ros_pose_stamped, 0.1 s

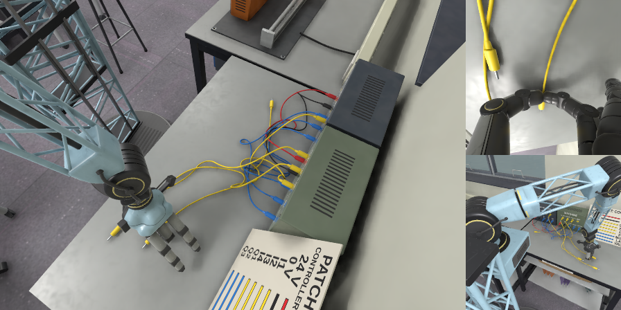R 586 -422 11, 9 -20 -98, 96 -24 14, 0, tips 0 -11 159, 30 116 164, 0 8 161, -30 118 163. Camera 811 -469 712, -15 44 -89, 93 37 3
pose: {position: {x: 0.5865, y: -0.4217, z: 0.0113}, orientation: {x: 0.787, y: 0.607, z: -0.027, w: 0.108}}
gripper: {position: 0.0000}
thumb: {thumb_x: 0.0000, thumb_y: -0.0109, thumb_z: 0.1591}
index: {index_x: 0.0303, index_y: 0.1164, index_z: 0.1635}
middle: {middle_x: 0.0000, middle_y: 0.0077, middle_z: 0.1610}
ring: {ring_x: -0.0303, ring_y: 0.1181, ring_z: 0.1627}

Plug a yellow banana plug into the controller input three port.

pose: {position: {x: 0.5865, y: -0.4219, z: 0.0258}, orientation: {x: 0.787, y: 0.607, z: -0.027, w: 0.109}}
thumb: {thumb_x: 0.0000, thumb_y: -0.0009, thumb_z: 0.1521}
index: {index_x: 0.0303, index_y: 0.1086, index_z: 0.1689}
middle: {middle_x: 0.0000, middle_y: -0.0078, middle_z: 0.1510}
ring: {ring_x: -0.0303, ring_y: 0.1098, ring_z: 0.1689}
